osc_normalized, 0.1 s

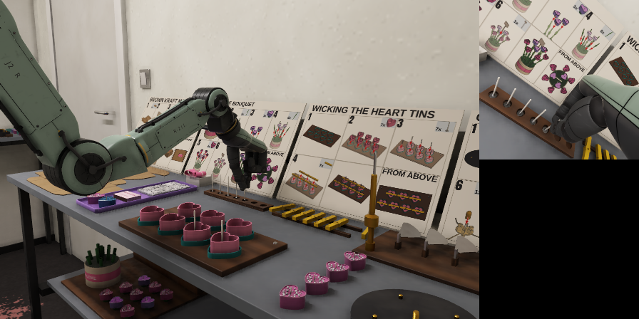R 742 32 59, 6 0 -100, 100 0 6, 0, tips 19 46 149, 23 63 151, 8 52 83, -13 49 74. Base. Camera -26 -736 329, 68 71 -19, 72 -70 0

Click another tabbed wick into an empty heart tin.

[0.002, -0.002, 0.035, 0.000, 0.000, 0.000, 1.00, 0.000, 0.000, 0.000, 0.000, -0.007, 0.002, 0.000, 0.000, 0.000, 0.000, 0.000, 0.000, 0.000, 0.000, 0.000]
